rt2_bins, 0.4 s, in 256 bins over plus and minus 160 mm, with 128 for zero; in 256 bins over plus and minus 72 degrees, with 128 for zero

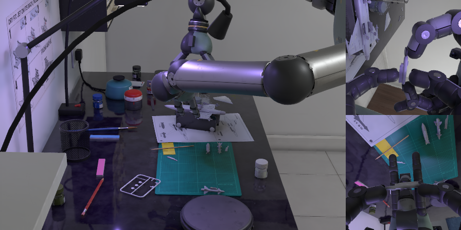R 554 -33 942, 10 35 -93, -94 35 3, 34, tips 0 -28 129, 23 89 139, 0 24 130, -23 89 140. L 551 -34 941, -32 -90 -29, -7 -28 96, 10, tips 0 16 129, 23 -92 137, 0 -13 131, -23 -92 137. Base. Camera 609 1398 1476, 0 -91 -41, -100 -1 1

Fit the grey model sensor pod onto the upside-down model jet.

0 128 128 128 128 128 128 216 128 128 128 128 128 128 128 128 128 128 128 128 128 128 128 128 128 128 212 128 129 127 128 122 123 128 127 127 128 122 124 128 128 128
